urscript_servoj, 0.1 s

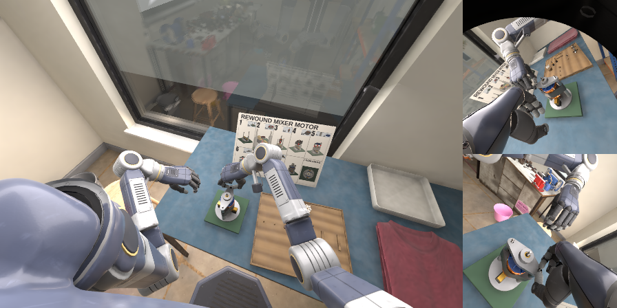R joints -28 38 -9 61 40 -84 -68, 426 145 133, 0 0 -100, -25 97 0, 2, tips 19 35 105, 18 59 108, 6 45 72, -10 41 64, -22 40 57. L joints 48 8 -2 99 52 -114 -89, 350 286 154, 10 -18 -98, -46 87 -21, 19, tips 15 -30 125, 21 -64 125, 4 -65 126, -12 -65 122, -28 -67 109. Torso joints 708. Base. Camera 105 28 764, 60 22 -77, 34 -94 0
servoj([-0.4830, 0.6546, -0.1582, 1.0670, 0.6970, -1.4684, -1.1862]) # right
rq_move(250) # right
set_thumb([0.019, 0.035, 0.105]) # right
set_index([0.018, 0.059, 0.108]) # right
set_middle([0.006, 0.045, 0.072]) # right
set_ring([-0.010, 0.041, 0.064]) # right
set_little([-0.022, 0.040, 0.057]) # right
servoj([0.8386, 0.1319, -0.0348, 1.7325, 0.9104, -1.9934, -1.5518]) # left
rq_move(204) # left
set_thumb([0.015, -0.030, 0.125]) # left
set_index([0.021, -0.064, 0.125]) # left
set_middle([0.004, -0.065, 0.126]) # left
set_ring([-0.012, -0.065, 0.122]) # left
set_little([-0.028, -0.067, 0.109]) # left
set_torso([0.708])
set_base([0.000, 0.000, 0.0000])

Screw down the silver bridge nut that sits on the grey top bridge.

servoj([-0.4830, 0.6545, -0.1580, 1.0675, 0.6978, -1.4676, -1.1865]) # right
rq_move(242) # right
set_thumb([0.013, 0.034, 0.105]) # right
set_index([0.023, 0.060, 0.108]) # right
set_middle([0.006, 0.045, 0.071]) # right
set_little([-0.021, 0.040, 0.057]) # right
set_middle([0.004, -0.064, 0.126]) # left
set_ring([-0.012, -0.066, 0.122]) # left
set_little([-0.027, -0.067, 0.109]) # left
